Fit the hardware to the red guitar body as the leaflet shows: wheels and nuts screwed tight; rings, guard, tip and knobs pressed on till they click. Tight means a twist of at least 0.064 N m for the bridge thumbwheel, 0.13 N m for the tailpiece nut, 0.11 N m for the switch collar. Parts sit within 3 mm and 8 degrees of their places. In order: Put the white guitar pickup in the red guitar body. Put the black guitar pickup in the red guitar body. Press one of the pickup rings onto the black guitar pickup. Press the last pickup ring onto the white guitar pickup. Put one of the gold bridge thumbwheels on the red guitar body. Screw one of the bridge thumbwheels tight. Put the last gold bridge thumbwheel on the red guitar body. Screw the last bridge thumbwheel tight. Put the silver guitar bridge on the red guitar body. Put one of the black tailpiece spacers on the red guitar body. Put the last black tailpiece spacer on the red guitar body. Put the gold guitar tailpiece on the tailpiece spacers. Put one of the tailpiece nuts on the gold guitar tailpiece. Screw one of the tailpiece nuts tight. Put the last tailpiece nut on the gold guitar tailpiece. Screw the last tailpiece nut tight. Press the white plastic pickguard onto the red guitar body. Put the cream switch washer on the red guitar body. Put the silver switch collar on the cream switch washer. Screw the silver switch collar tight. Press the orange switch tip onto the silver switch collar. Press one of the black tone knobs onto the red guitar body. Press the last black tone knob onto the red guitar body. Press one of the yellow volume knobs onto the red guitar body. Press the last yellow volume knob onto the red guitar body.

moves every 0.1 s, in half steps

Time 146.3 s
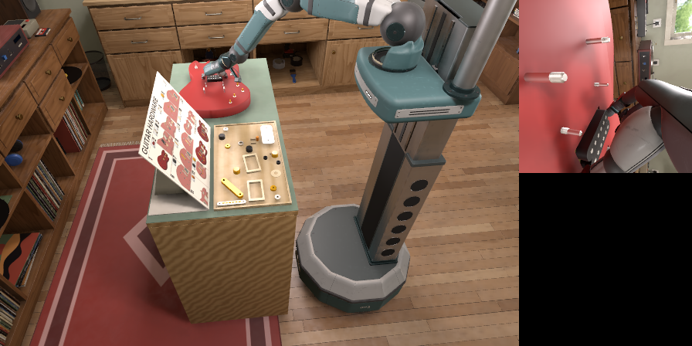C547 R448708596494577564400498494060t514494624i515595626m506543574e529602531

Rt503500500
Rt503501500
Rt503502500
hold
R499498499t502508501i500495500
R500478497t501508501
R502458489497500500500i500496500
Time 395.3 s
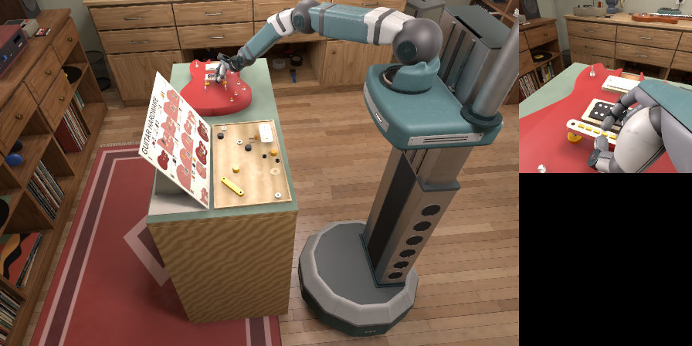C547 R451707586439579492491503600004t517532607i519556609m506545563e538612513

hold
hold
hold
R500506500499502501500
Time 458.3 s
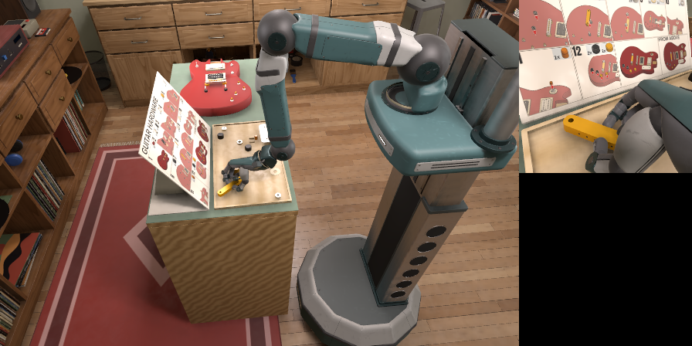C547 R472721439458581458430500571008t518529606i518559608m506544566e511592443

hold
Rt499503499i501494497m500501499
Rt499504499m500501498
R500498500t500505498i502492496m500501498
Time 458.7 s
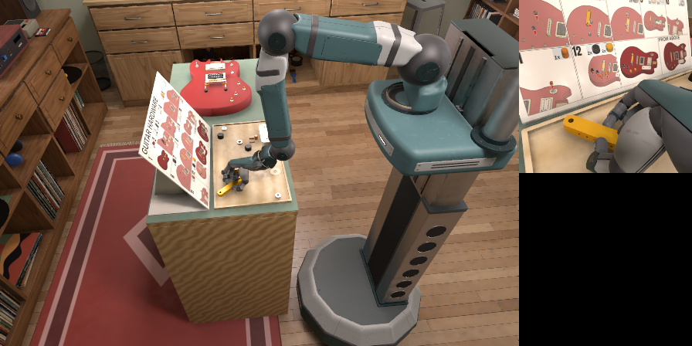C547 R472721439458581458430500571007t517530607i518560608m506545565e511592443

R500496500t500504498i502493496m500501498
R500494500
R500490500
R500488500
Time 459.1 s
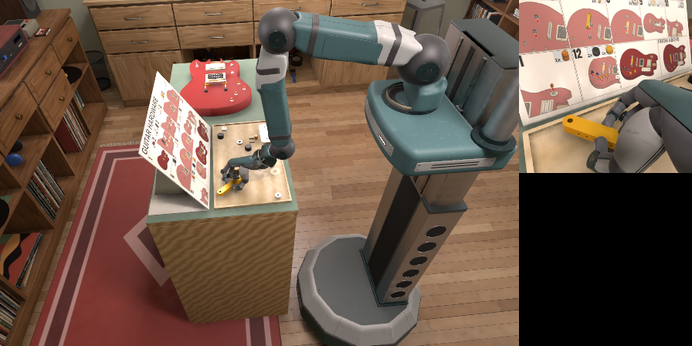C547 R472720439458581458430500571007t518531607i519560609m506545564e512591443

R501486501
R501490501
hold
hold
hold
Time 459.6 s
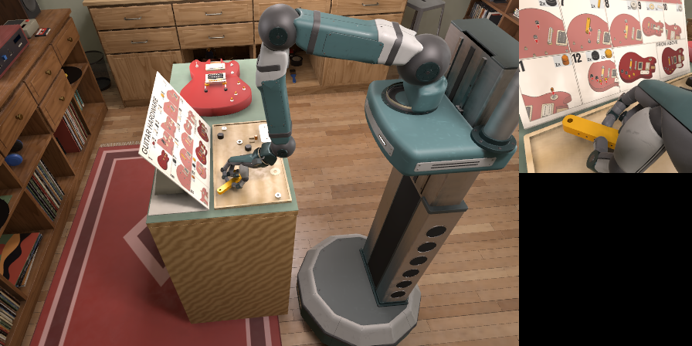C547 R472718439458581459430500571007t518531607i519560609m506545564e512589443

R498482514500504500500
R496468534500508500500
R491464565500514500500
R488472590499520501500
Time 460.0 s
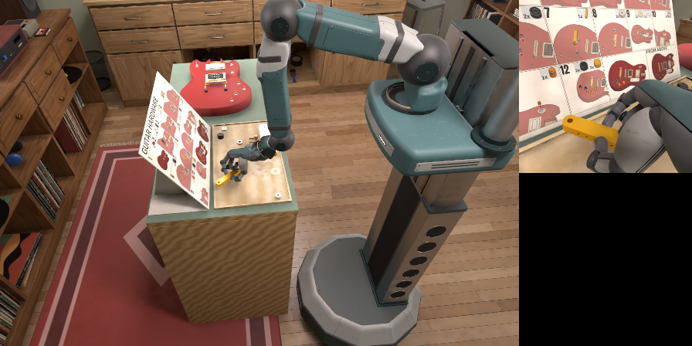C547 R471713446456581461434500575007t518531607i519560609m506545564e514584447

R484480605499524501500
R485486611499524501500
R485488614501524501500
R485488614501522501500
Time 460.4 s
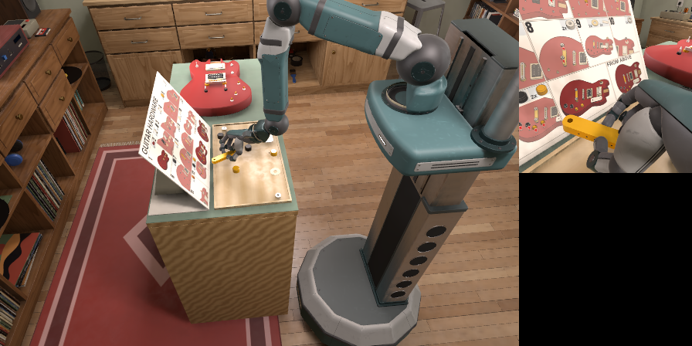C547 R467710468449580468447500585007t518531607i519560609m506545564e518582459

R486488615500522500500
R486488615499522501500
R488488614500520503500
R488490614501520501500
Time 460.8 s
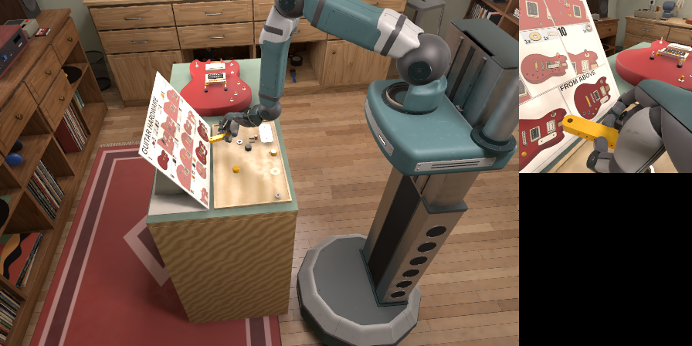C547 R464707491444579476461500592007t518531607i519560609m506545564e523581470

R486490615500518500500
R486488615500518500500
R488488614501516501500
R488488614500516503500
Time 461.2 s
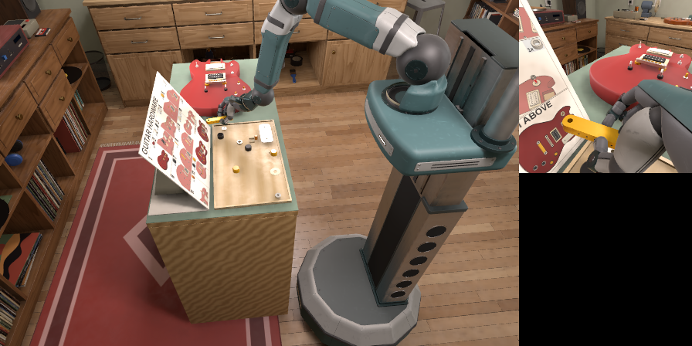C547 R460705514441579483472500596007t518531607i519560609m506545564e527583479

R486488615500516503500
R486488615500514503500
R488488614501514501500
R488488614501514501500
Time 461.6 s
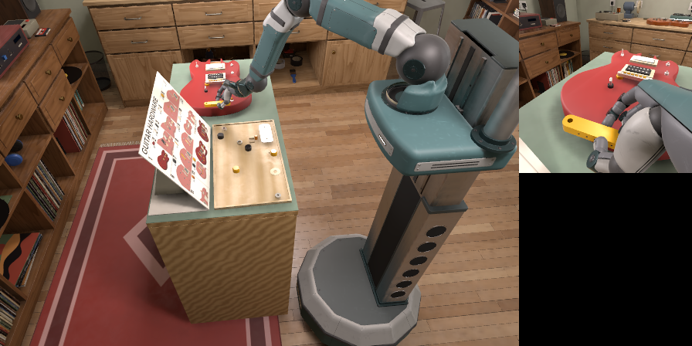C547 R457703537438578489483500598007t518531607i519560609m506545564e531589486

R486488612500512500500
R486490612500512503500
R487492611500512503500
R489496604500510503500
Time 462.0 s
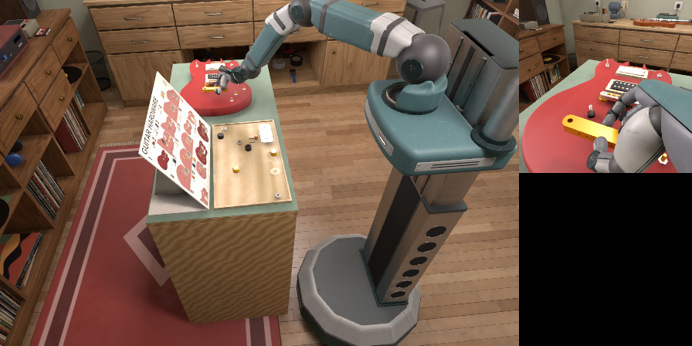C547 R453701560437577494491500600007t518531607i519560609m506545564e535599492

R492500582501508501500
R496506554
R500506527501502501500
hold
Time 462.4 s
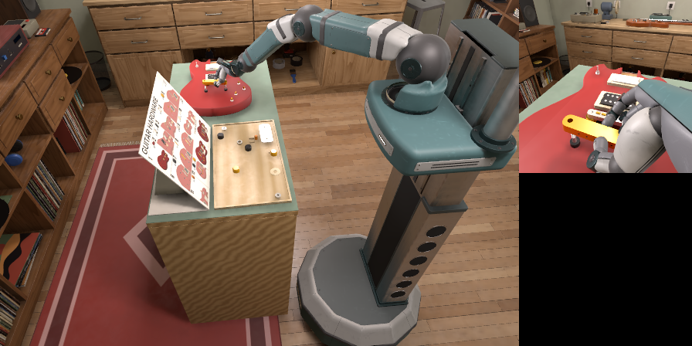C547 R452702572436577497495500600007t518531607i519560609m506545564e537610494

R501500501
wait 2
R500498500500500500500
R500500500
R500506500497500494500
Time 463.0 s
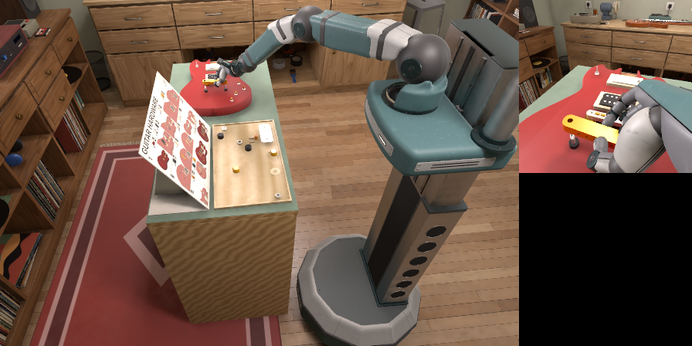C547 R452702573436577497495500600007t518531607i519560609m506545564e537610495

R500512500493498490500
R500516500
R500516500
R500510500
